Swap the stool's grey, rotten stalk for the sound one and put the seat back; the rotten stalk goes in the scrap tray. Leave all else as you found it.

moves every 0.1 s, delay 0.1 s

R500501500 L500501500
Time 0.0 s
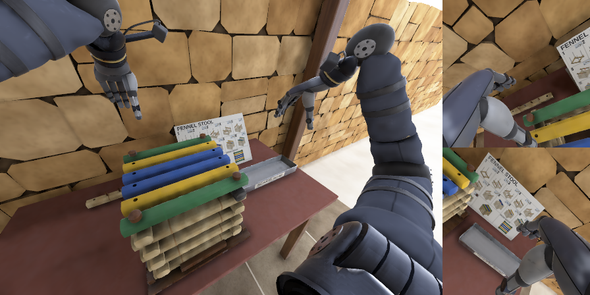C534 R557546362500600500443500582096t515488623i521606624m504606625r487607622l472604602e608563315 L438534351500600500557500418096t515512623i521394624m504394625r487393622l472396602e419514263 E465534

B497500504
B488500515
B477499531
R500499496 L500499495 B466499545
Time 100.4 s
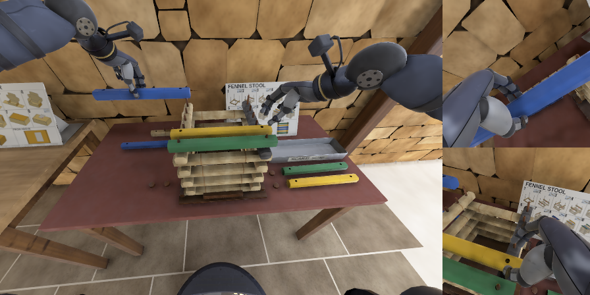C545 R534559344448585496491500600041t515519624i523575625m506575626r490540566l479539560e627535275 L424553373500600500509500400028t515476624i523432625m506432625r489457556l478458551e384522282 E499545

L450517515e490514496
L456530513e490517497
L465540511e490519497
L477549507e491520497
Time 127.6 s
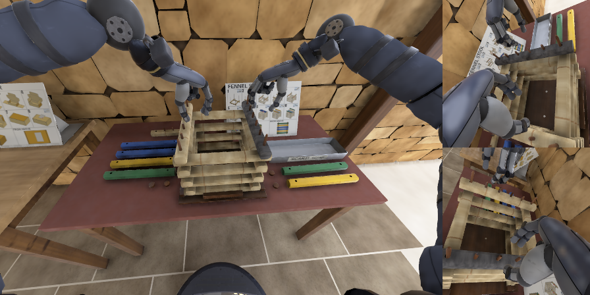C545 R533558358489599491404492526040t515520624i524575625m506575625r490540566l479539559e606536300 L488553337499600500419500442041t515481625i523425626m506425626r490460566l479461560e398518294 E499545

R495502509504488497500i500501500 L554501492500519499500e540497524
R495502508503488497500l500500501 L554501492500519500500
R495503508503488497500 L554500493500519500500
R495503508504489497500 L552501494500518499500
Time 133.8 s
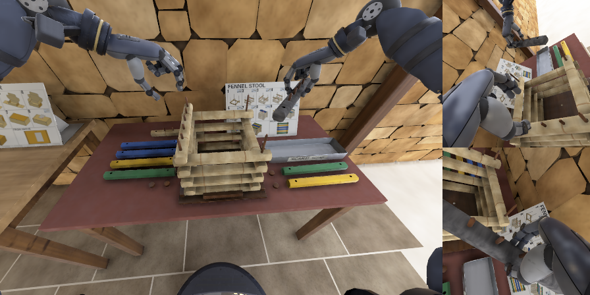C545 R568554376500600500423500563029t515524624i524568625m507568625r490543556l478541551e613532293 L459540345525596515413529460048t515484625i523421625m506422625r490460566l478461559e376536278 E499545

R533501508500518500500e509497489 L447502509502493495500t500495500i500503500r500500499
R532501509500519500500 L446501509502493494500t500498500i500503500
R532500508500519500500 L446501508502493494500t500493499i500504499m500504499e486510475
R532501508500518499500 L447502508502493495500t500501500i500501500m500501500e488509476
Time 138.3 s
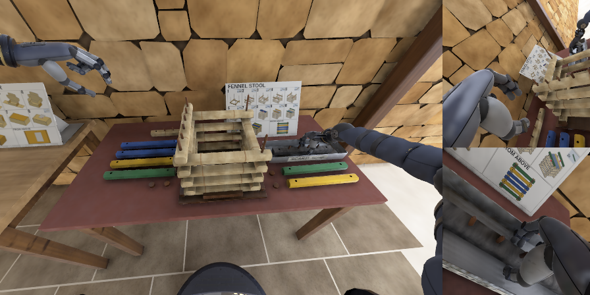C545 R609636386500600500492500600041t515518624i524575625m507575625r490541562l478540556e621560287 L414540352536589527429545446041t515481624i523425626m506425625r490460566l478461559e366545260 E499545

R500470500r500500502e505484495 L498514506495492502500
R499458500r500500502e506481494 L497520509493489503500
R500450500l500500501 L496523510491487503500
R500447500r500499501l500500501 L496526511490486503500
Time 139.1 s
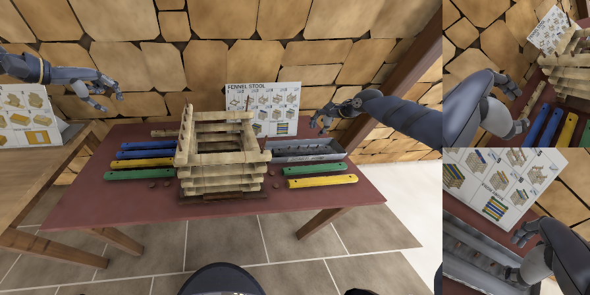C545 R609598386500600500492500600041t515518624i524575625m507575625r490540566l479539559e624546283 L411559360521597515451524416041t515481624i523425626m506425625r490460566l478461559e367545263 E499545

R499446500 L496527513490485504500
R499445500 L496527513490485504500e506497513
R496446498 L495526512491485504500e506494512
R493448495500499500500t500499500i500502500m500501500 L495526512491486504500
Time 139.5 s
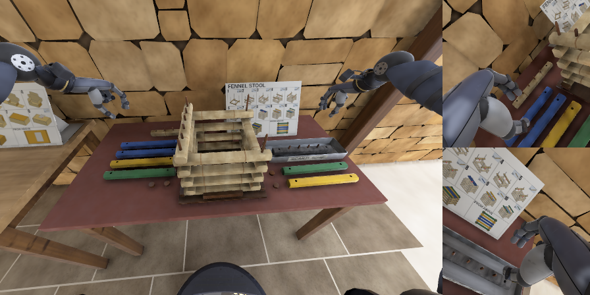C545 R609574386500600500492500600041t515518624i524575625m507575625r490540566l479539559e622536283 L409570365514599504470508405041t515481624i523425626m506425625r490460566l478461559e369544268 E499545

R490459492502495501500 L496526512490486503500
R489471491504490502500 L495527513490485503500
R490481491505486504500 L496527513491485504500
R491485492506484505500 L496527512491486504500
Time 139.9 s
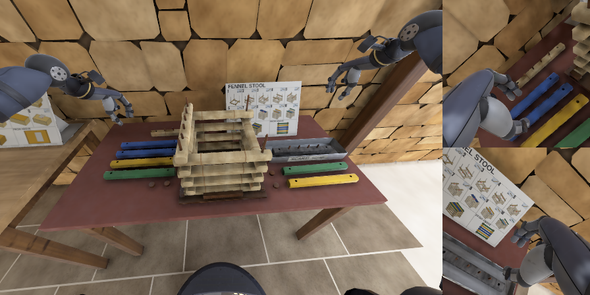C545 R605557382498600504482495598043t515518624i524576625m507576625r490540566l479539559e623533281 L406581370510599492492493401041t515481624i523425626m506425625r490460566l478461559e374543276 E499545

R490488491506483505500 L496527511490486504500
R488490491507483505500 L496528510490485504500
R487490491507483505500 L496527510491485504500
R487490490507484505500e505503493 L496529508491486504500
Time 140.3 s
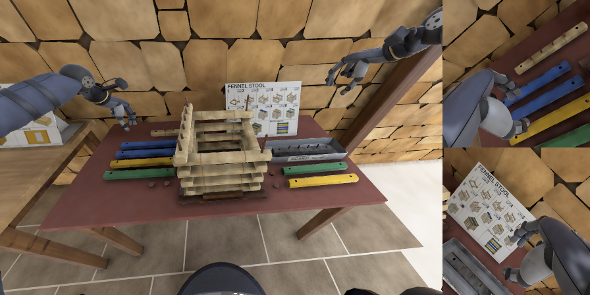C545 R599551379488599513459484590044t515518624i524576625m507576625r490540566l479539559e626536279 L404593375508597479515478404041t515481624i523425626m506425625r490460566l478461559e380544286 E499545

R486491489507484505500 L497539507494492502500
R485491488507483505500 L497548507498497501500e508514510
R485492488506483505500 L498550504r500500501
R485492488506483505500 L499545502
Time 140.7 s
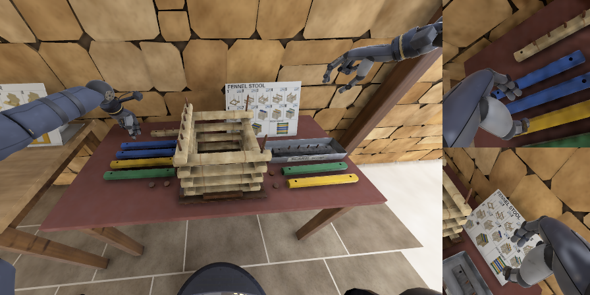C545 R593547374478596519440471574044t515518624i524576625m507576625r490540566l479539559e627538277 L403610378508596472525471408041t515481624i523425626m506425625r490460566l478461559e384550291 E499545

R485493488506483505500 L500534500
R485493488507484505500 L501521499
R486493489507484504500 L500510499
R488493490506485504500
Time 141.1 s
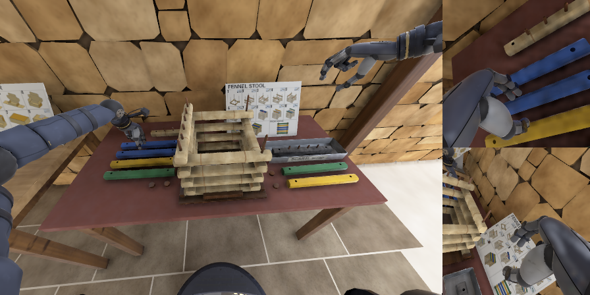C545 R586543369466592521426460554044t515518624i524576625m507576625r490540566l479539559e627541277 L403623378507596473525472407041t515481624i523425626m506425625r490460566l478461559e385555291 E499545

R491495493504489503500
R494497496502494502500
R497499498500497501500
hold
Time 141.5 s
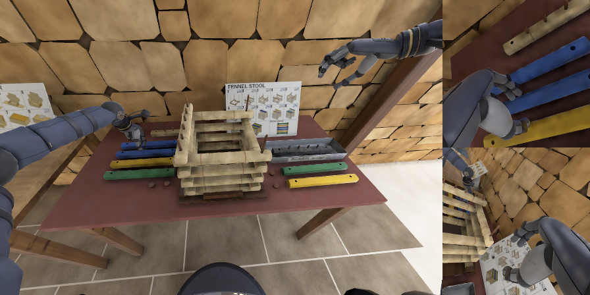C545 R582541367460589521421455541044t515518624i524576625m507576625r490540566l479539559e626542279 L403623378507596473525472407041t515481624i523425626m506425625r490460566l478461559e385555291 E499545

hold
hold
B504500497
B516500487
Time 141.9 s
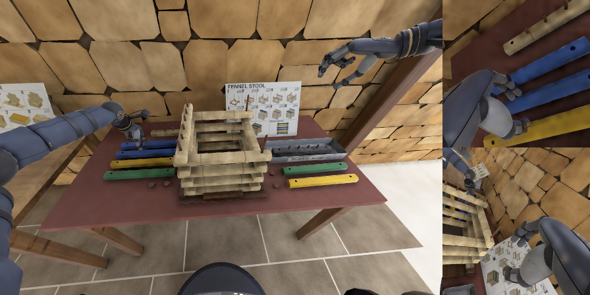C545 R582540367460589520421455541044t515518624i524576625m507576625r490540566l479539559e626542279 L403623378507596473525472407041t515481624i523425626m506425625r490460566l478461559e385555292 E499545

B531499474
L503504505 B544499464
R503505505 B551498460
L501502502 B551498460
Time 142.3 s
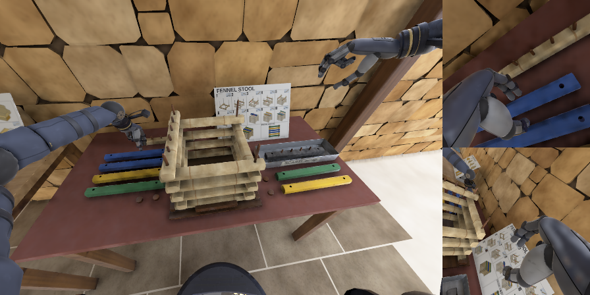C545 R582541366460589520421455541044t515518624i524576625m507576625r490540566l479539559e626542278 L403623378508596473525472407041t515481624i523425626m506425625r490460566l478461559e385555291 E499545

B543499465
B530499477
R498499496501500500500 L499499496501500500500 B514500488
L498499496
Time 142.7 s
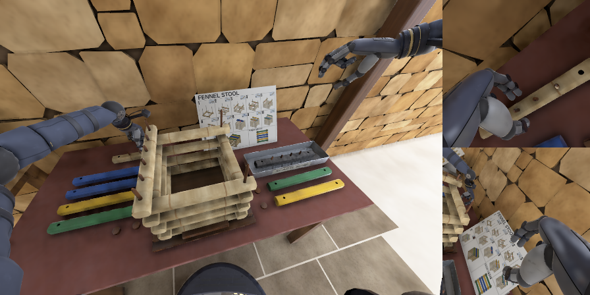C545 R582541366460589520421455541044t515518624i524576625m507576625r490540566l479539559e626542277 L403624377507596473525472407041t515481624i523425626m506425625r490460566l478461559e385555290 E499545

R498498496
hold
hold
hold
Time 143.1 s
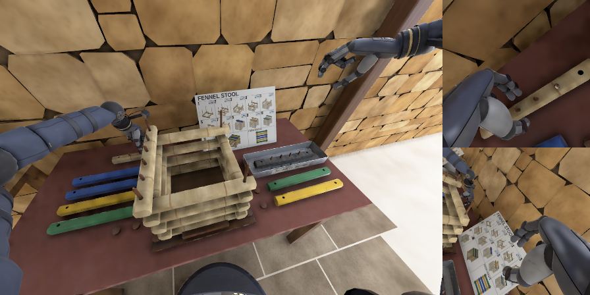C545 R582541367460589521421455541044t515518624i524576625m507576625r490540566l479539559e627542279 L403623378507596473525472407041t515481624i523425626m506425625r490460566l478461559e385555291 E499545

hold
hold
hold
hold
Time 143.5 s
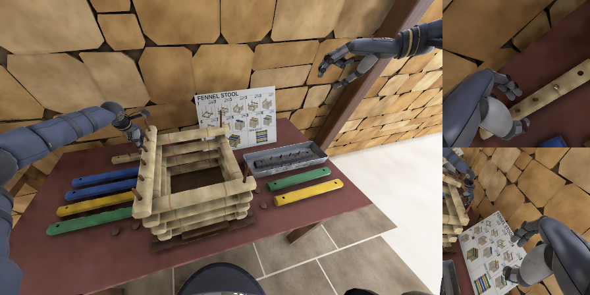C545 R582541367460589521421455541044t515518624i524576625m507576625r490540566l479539559e627542279 L403623378507596473525472407041t515481624i523425626m506425625r490460566l478461559e385555291 E499545

L500505501
L500511500
L499519500
L499524501
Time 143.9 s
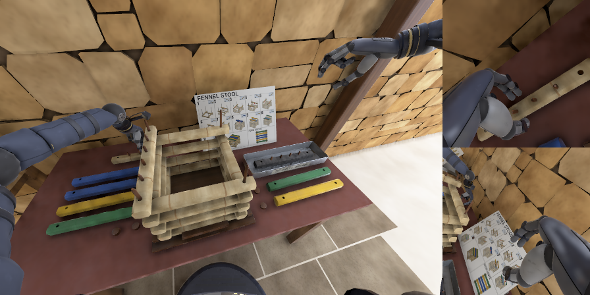C545 R582541367460589521421455541044t515518624i524576625m507576625r490540566l479539559e626542279 L403627378507596473525472407041t515481624i523425626m506425625r490460566l478461559e385557292 E499545

L499526501
L500522501
L500516500
L500511499t500496500i500504500m500504500
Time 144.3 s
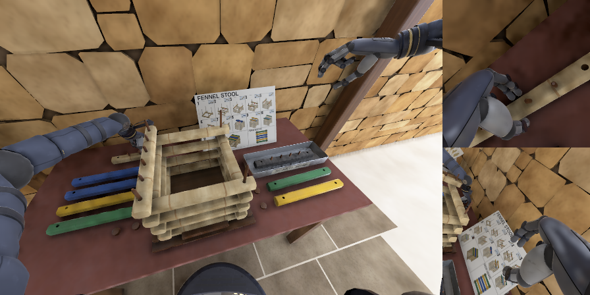C545 R582541367460589521421455541044t515518624i524576625m507576625r490540566l479539559e626542279 L403637378507596473525472407041t515481624i523425626m506425625r490460566l478461559e387561293 E499545

L499506500t500488500i500512500m500512500
L500503500i500512500m500512500
L500502500t500499500i500502500m500500499
Lt501490497i499502498m500501498r500500498l500500499
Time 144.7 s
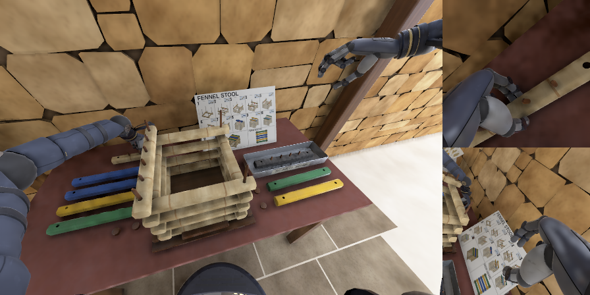C545 R582541367460589521421455541044t515518624i524576625m507576625r490540566l479539559e626542279 L403638378507596473525472407032t515479625i524432626m506432626r490460566l478461559e387562293 E499545

Lt502480495i499505498m500505497r500500497l501500497
Lt502476493i499510497m500509497r500500497
Lt502478494r500500497l501499497
L500500500t502477494i499512497m499511497r500500497
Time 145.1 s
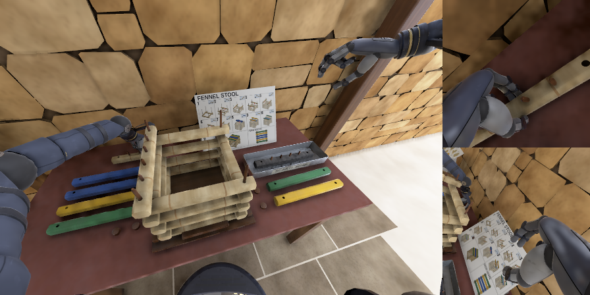C545 R582541367460589521421455541044t515518624i524576625m507576625r490540566l479539559e626542279 L403638378507596473525472407030t515476624i524431625m507431625r490460563l479460556e387562293 E499545

L500496500r500500497l500500498
L500490500i498513497r500500497l500500498
L500481500l500500498
L500476500r500499497l500499498e497487500
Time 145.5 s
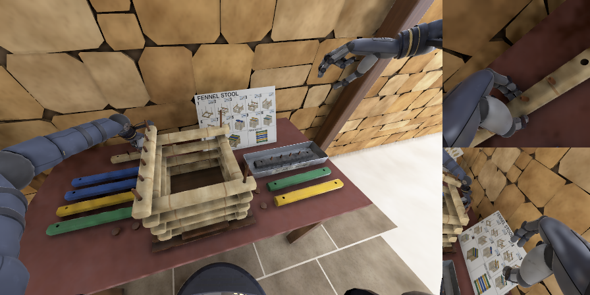C545 R582541367460589521421455541044t515518624i524576625m507576625r490540566l479539559e627542279 L403634378507596473525472407029t515475624i523431626m506431625r490460559l479460554e386560292 E499545

L500479500
L500486500
L500494500m500511496r500499499l500499498
hold
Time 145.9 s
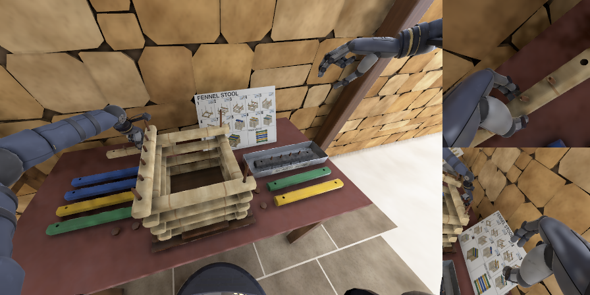C545 R582540367460589521421455541044t515518624i524576625m507576625r490540566l479539559e626542279 L403627378507596473525472407029t515475624i523431626m506431625r490459557l478459552e385556292 E499545

hold
L501494500r499499499
L500484500
L500469500
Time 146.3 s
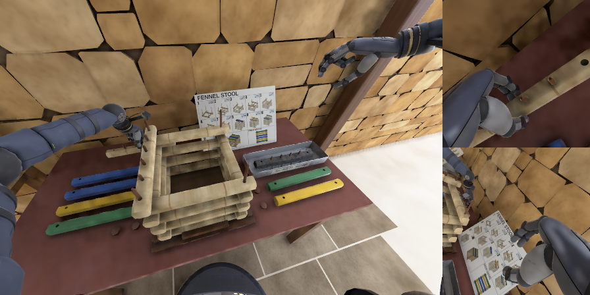C545 R582540367460589521421455541044t515518624i524576625m507576625r490540566l479539559e626542279 L403623378507596473525472407029t515475624i523431626m506431625r490458556l478458551e385555291 E499545

L500456500
L500448500e498478497
L501445499e500475499
L501445500e502475499
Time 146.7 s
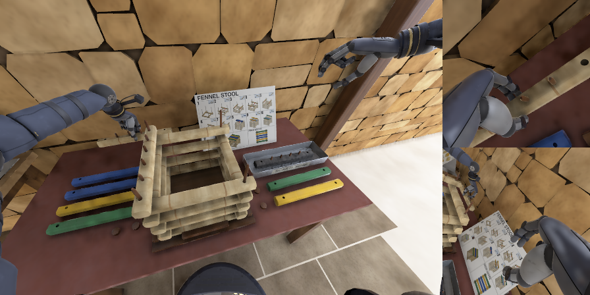C545 R582541367460589521421455541044t515518624i524576625m507576625r490540566l479539559e626542279 L403602378507596474525473407029t515475624i523431626m506431625r490458556l478458551e384547290 E499545

L501445500
L500444500
L500444500
L501444500
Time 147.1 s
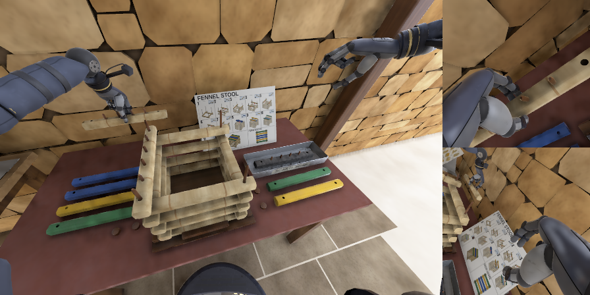C545 R582541367460589521421455541044t515518624i524576625m507576625r490540566l479539559e627542279 L403578378508596474525473407029t515475624i523431626m506431625r490458556l478458551e386537291 E499545

L505446500
L514452498500503500500e514475504
L523460497502507500500
L529473496504512500500
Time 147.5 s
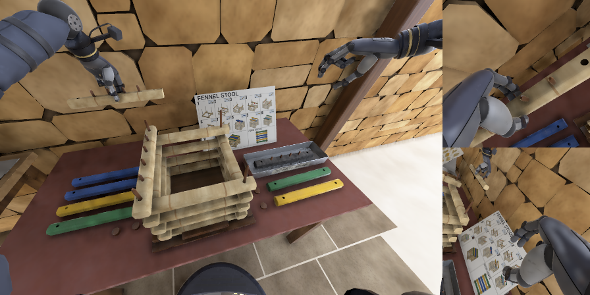C545 R582541367460589521421455541044t515518624i524576625m507576625r490540566l479539559e626542279 L408557378506596474521474406029t515475624i523431626m506431625r490458556l478458551e391528293 E499545

L534485495505516499500
L538494494505517499500
L542498493506518499500
L546500493506518498500
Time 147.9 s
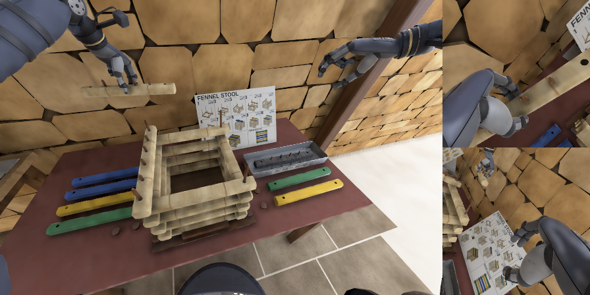C545 R582541367460589521421455541044t515518624i524576625m507576625r490540566l479539559e627542279 L425552375501598481496482402029t515475624i523431626m506431625r490458556l478458551e391528292 E499545

L547500493505518498500e503501503
L547501493505518498500e504500503
L546501494506518498500e505502505
L546502494506518499500e507504507
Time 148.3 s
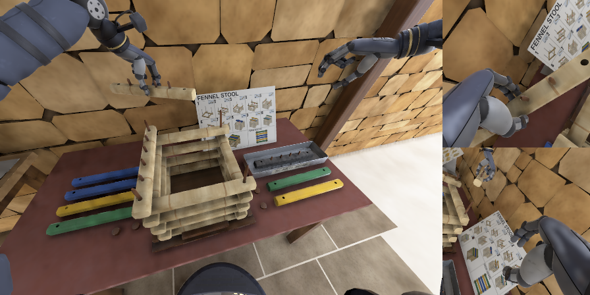C545 R582541367460589521421455541044t515518624i524576625m507576625r490540566l479539559e626542279 L445552373500599490469490405029t515475624i523431626m506431625r490458556l478458551e393528294 E499545

L545502493506518499500e509504509
L546502493506519498500e510503509
L546502493505519498500
L546501494502518500500
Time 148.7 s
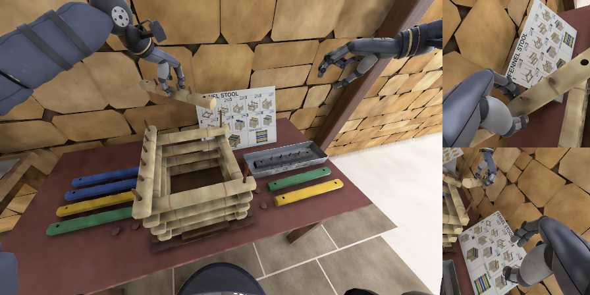C545 R582541367460589521421455541044t515518624i524576625m507576625r490540566l479539559e627542279 L465553371499600499444498417029t515475624i523431626m506431625r490458556l478458551e397530298 E499545

L547502494500518502500
L548502494499518503500
L548502494498519504500e537496517
L547502494498519503500e540495516
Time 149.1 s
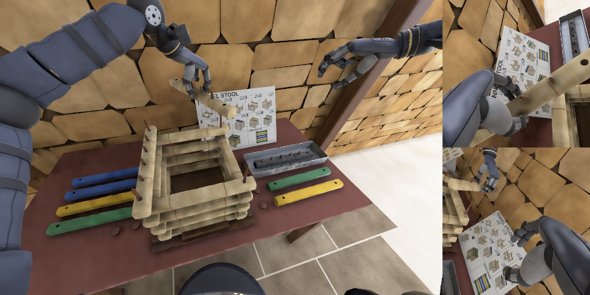C545 R582541367460589521421455541044t515518624i524576625m507576625r490540566l479539559e626542278 L485553368494600498423494436029t515475624i523431626m506431625r490458556l478458551e411529306 E499545

L547502494498518503500e541497514
L547501494499518503500e544498513
L547501494499519503500e547498510
L547502493499519503500
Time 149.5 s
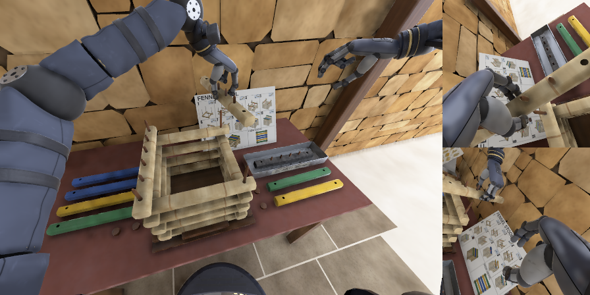C545 R582541367460589521421455541044t515518624i524576625m507576625r490540566l479539559e627542279 L506554366489599498409489460029t515475624i523431626m506431625r490458556l478458551e431528312 E499545

L547501493498518503500t501478494r500499500
L546501493498517503500
L542501494499516503500e559492493
L531501495500512503500e546491490
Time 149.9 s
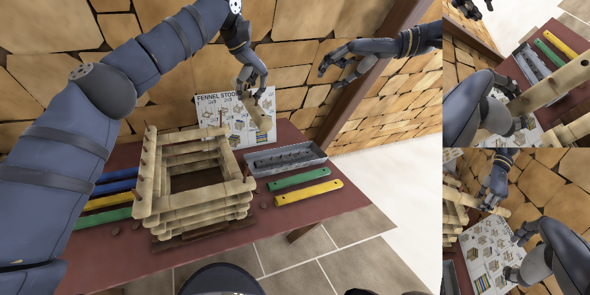C545 R582541367460589521421455541044t515518624i524576625m507576625r490540566l479539559e626542278 L525554363483599498402483486029t515475624i523431626m506431625r490457556l478458551e455527311 E499545

L518500497500507501500
L507501499500503500500
hold
hold
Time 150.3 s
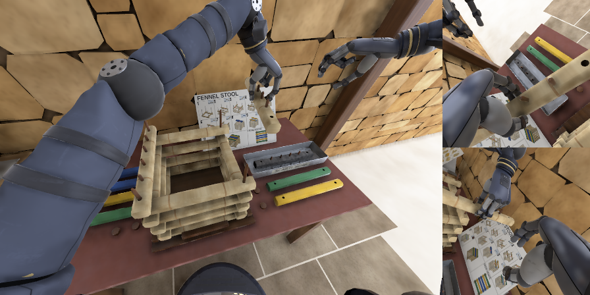C545 R582541367460589521421455541044t515518624i524576625m507576625r490540566l479539559e626542279 L530554363482598499402482492029t515475624i523431626m506431625r490457556l478458551e464526309 E499545

L500500500500500500500
hold
hold
hold
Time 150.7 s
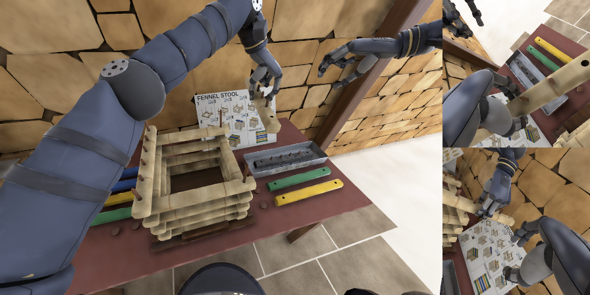C545 R582541367460589521421455541044t515518624i524576625m507576625r490540566l479539559e626542279 L530554363482598499402482492029t515475624i523431626m506431625r490457556l478458551e464526309 E499545

hold
L499500500
L499500500
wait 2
B496500503
B484500513
B468499527
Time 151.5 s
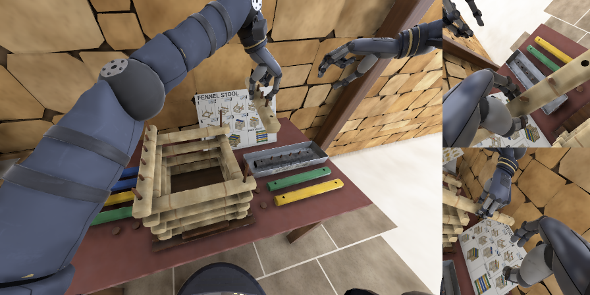C545 R582541366460589520421455541044t515518624i524576625m507576625r490540566l479539559e626542277 L530554363482598499402482492029t515475624i523431626m506431625r490457556l478458551e464526308 E499545

R498497495 L498498494 B455498539
R495496493 L496496493 B449498544
B449498541
B456498536
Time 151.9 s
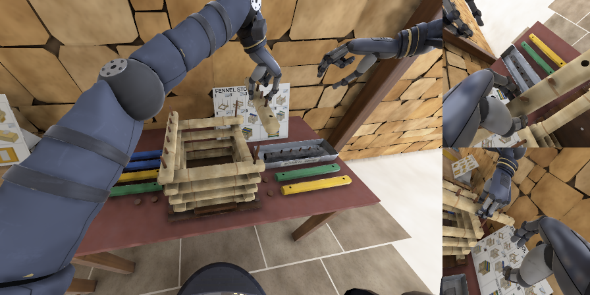C545 R582540367460589521420455540044t515518624i524576625m507576625r490540566l479539559e627542280 L530553363482598500402482492029t515475624i523431626m506431625r490457556l478458551e465526311 E499545

B469499525
R503504504 B486499510
R502503503 L501503503
hold
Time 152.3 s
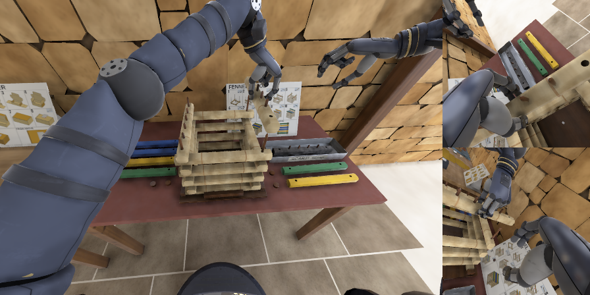C545 R582540367460589521421455541044t515518624i524576625m507576625r490540566l479539559e627542279 L530554363482598500402482492029t515475624i523431626m506431625r490457556l478458551e464526310 E499545

hold
hold
hold
R499500499 Lt503478494i499512497
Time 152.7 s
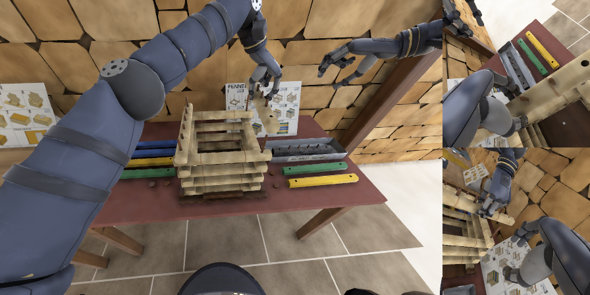C545 R582541367460589521421455541044t515518624i524576625m507576625r490540566l479539559e626542279 L530554363482598499402482492029t515475624i523431626m506431625r490457556l478458551e464526310 E499545

hold
hold
hold
L499504499 B500500500
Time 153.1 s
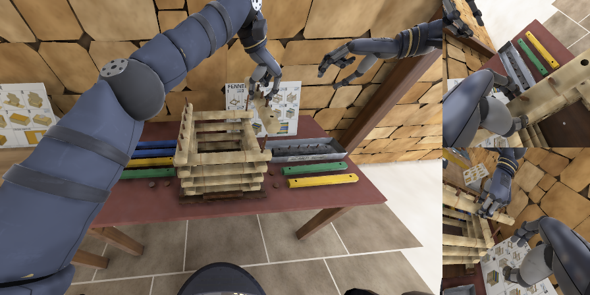C545 R582541367460589521421455541044t515518624i524576625m507576625r490540566l479539559e626542279 L530554363482598499402482492029t515476624i524431626m506431625r490457556l478458551e464526309 E499545

L499510500500499499500
L499514501
L499516500
L499513499
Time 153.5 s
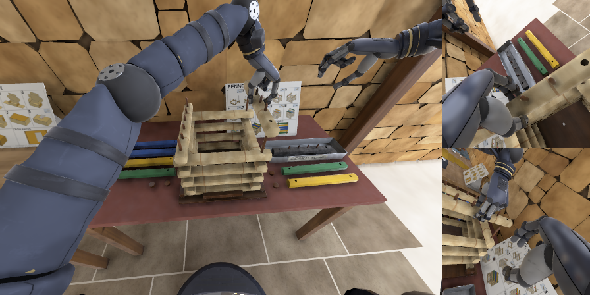C545 R582541367460589521421455541044t515518624i524576625m507576625r490540566l479539559e626542278 L530559363483599499402483492029t515476624i524431626m506431625r490457556l478458551e460529311 E499545

L499510499
L500508500
L500507500
L499505500
